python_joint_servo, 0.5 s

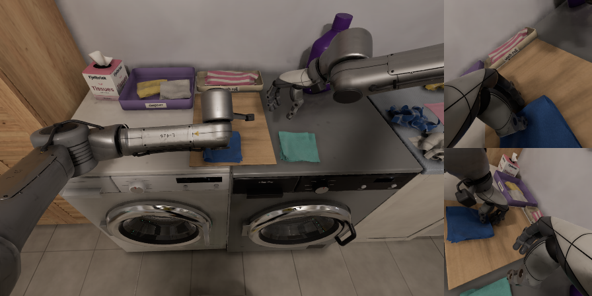R joints 97 69 -108 119 70 -29 40, 640 -178 137, 0 0 -100, 73 68 0, 40, tips 14 23 134, 25 79 135, 7 79 135, -11 79 132. L joints 62 29 -72 103 26 -86 86, 670 -2 24, 5 0 -100, -100 -2 -5, 22, tips 16 -32 134, 25 -70 135, 6 -71 135, -11 -69 131. Torso joints 703. Base. Head 0 49. Camera 134 -1 548, 66 0 -75, 0 -100 0
right.servo_j([1.697, 1.212, -1.877, 2.075, 1.220, -0.506, 0.693])
right.gripper.move(0.040)
right.move_thumb(0.014, 0.023, 0.134)
right.move_index(0.025, 0.079, 0.135)
right.move_middle(0.007, 0.079, 0.135)
right.move_ring(-0.011, 0.079, 0.132)
left.servo_j([1.074, 0.499, -1.256, 1.790, 0.460, -1.495, 1.499])
left.gripper.move(0.022)
left.move_thumb(0.016, -0.032, 0.134)
left.move_index(0.025, -0.070, 0.135)
left.move_middle(0.006, -0.071, 0.135)
left.move_ring(-0.011, -0.069, 0.131)
torso.move(0.703)
base.move(0.000, 0.000, 0.000)
head.move(0.000, 0.851)

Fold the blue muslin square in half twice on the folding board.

right.servo_j([1.698, 1.211, -1.877, 2.073, 1.222, -0.506, 0.691])
right.move_index(0.025, 0.079, 0.136)
left.servo_j([1.068, 0.500, -1.260, 1.795, 0.451, -1.497, 1.505])
left.gripper.move(0.017)
left.move_thumb(0.015, -0.033, 0.134)
left.move_index(0.025, -0.068, 0.136)
left.move_middle(0.006, -0.069, 0.135)
left.move_ring(-0.011, -0.068, 0.131)
